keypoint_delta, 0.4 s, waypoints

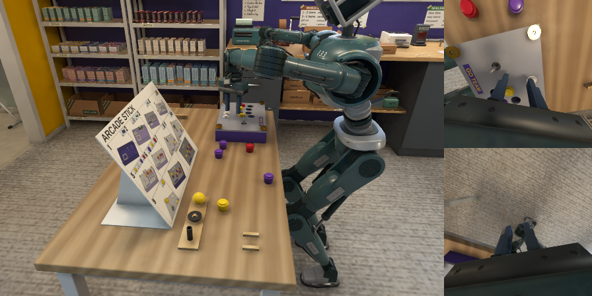R 224 450 1627, 0 100 0, 85 0 53, 25. L 44 467 1160, 0 100 0, -86 0 51, 39. Base. Camera 572, 0 49 87, 100 0 0

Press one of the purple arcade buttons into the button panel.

R500500500500499500500499500 L462522373501500500501500499 B500500500
